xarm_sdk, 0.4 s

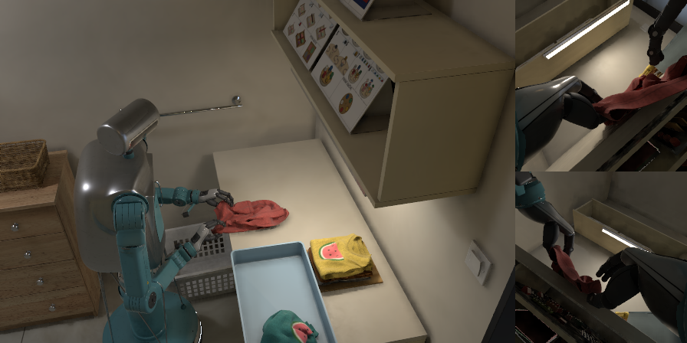R 380 0 20, 88 35 -31, 28 12 95, 38, tips 15 20 124, 21 73 126, 4 74 125. L 436 129 32, 79 -26 -56, -53 18 -83, 1, tips 16 -42 123, 21 -58 125, 4 -58 125. Base. Camera 293 -1432 1378, 14 79 -60, 98 -20 -3
right.set_servo_cartesian([379.8, -0.4, 20.4, 107.9, 0.4, 111.9])
right.set_gripper_position(338)
right.move_thumb(15.1, 20.2, 124.3)
right.move_index(21.0, 73.2, 125.5)
right.move_middle(3.8, 73.6, 125.2)
left.set_servo_cartesian([436.5, 128.6, 32.2, -124.0, 0.0, -108.2])
left.set_gripper_position(8)
left.move_thumb(16.3, -42.2, 122.7)
left.move_index(20.7, -58.2, 125.2)
left.move_middle(3.5, -58.0, 125.2)
base.move(0.0, 0.0, 0.0)

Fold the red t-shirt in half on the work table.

right.set_servo_cartesian([377.2, 6.1, 19.1, 108.2, 0.0, 111.9])
right.set_gripper_position(339)
right.move_thumb(15.0, 20.1, 124.5)
right.move_index(20.9, 72.4, 125.5)
right.move_middle(3.8, 72.8, 125.1)
left.set_gripper_position(0)
left.move_thumb(16.5, -53.4, 118.6)
left.move_index(20.3, -48.0, 121.0)
left.move_middle(4.2, -53.9, 123.4)
